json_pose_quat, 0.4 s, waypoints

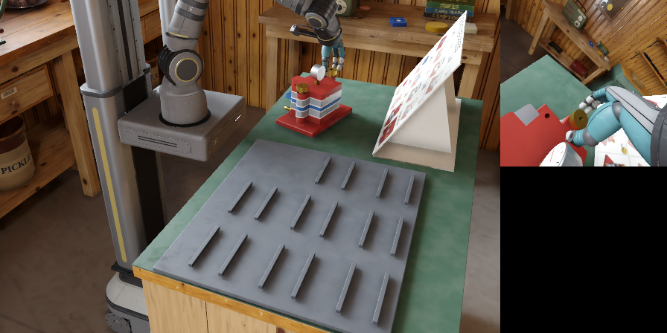R 437 172 126, 0 0 -100, 24 97 0, 44, tips 13 11 104, 18 67 105, 4 67 105. Base. Camera 728 -1112 657, -32 77 -55, 92 38 -1
{"arm": {"position": [0.437, 0.172, 0.126], "rotation": [0.001, -0.119, -0.993, 0.000], "gripper": 0.044, "thumb": [0.013, 0.011, 0.104], "index": [0.018, 0.067, 0.105], "middle": [0.004, 0.067, 0.105]}, "base": [0.000, 0.000, 0.000]}

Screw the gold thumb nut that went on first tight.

{"arm": {"rotation": [0.000, -0.465, -0.885, 0.003], "index": [0.018, 0.068, 0.105]}}
